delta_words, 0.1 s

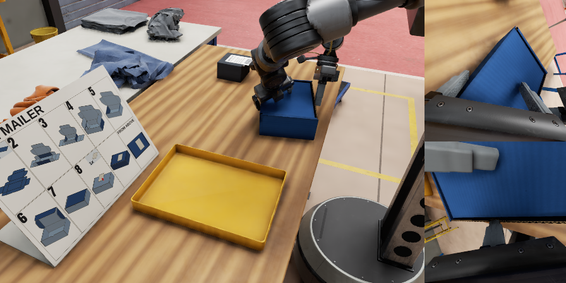R 359 565 978, -16 90 -40, 12 42 90, 0. L 213 566 1003, 21 77 60, 88 -42 23, 110. Base. Camera 635, 0 60 80, 100 0 0

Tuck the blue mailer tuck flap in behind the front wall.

R right 2 up 2 near 1 tipleft 1 L left 1 up 4 away 1 tipright 1 B500500500
